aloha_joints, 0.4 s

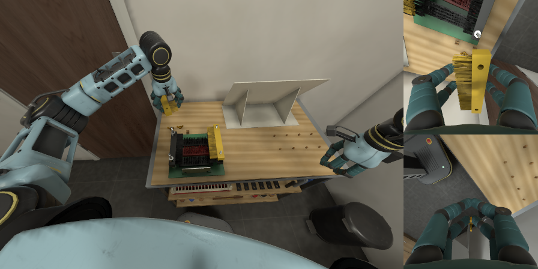R joints 83 89 -76 127 -86 95 -118, 364 -342 222, 1 0 -100, 92 -40 1, 0, tips 19 -4 130, 19 7 130, -19 7 131, -19 -7 131. L joints 72 45 -60 99 71 -107 -11, 517 232 229, 12 8 -99, -55 84 0, 51, tips 19 34 131, 19 -34 131, -19 -33 131, -19 34 131. Torso joints 680. Base. Head 11 54. Camera 125 14 610, 57 12 -81, 20 -98 0
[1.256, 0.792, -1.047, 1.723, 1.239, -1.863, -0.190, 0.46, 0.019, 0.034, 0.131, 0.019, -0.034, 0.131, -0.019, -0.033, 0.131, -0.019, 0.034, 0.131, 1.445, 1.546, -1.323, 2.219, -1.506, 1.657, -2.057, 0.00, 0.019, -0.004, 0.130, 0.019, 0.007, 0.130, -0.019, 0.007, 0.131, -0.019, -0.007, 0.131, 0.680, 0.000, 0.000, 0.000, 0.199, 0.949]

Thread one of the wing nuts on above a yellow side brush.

[1.257, 0.791, -1.048, 1.722, 1.238, -1.863, -0.189, 0.32, 0.019, 0.024, 0.130, 0.019, -0.018, 0.128, -0.019, -0.018, 0.128, -0.019, 0.018, 0.128, 1.450, 1.607, -1.290, 2.253, -1.464, 1.688, -2.390, 0.00, 0.019, 0.005, 0.126, 0.019, -0.007, 0.123, -0.019, -0.009, 0.123, -0.019, 0.009, 0.123, 0.680, 0.000, 0.000, 0.000, 0.196, 0.949]
